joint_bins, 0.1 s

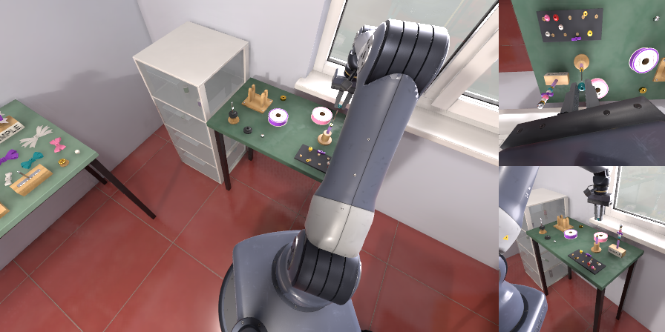R joints 26 50 58 0 72 -2, 576 -246 201, 0 0 -100, 40 92 0, 15. Torso joints 463. Base. Camera 10 145 755, 53 -6 -85, -11 -99 0

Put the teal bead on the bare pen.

128 129 128 128 127 128 19 128 128 128 128
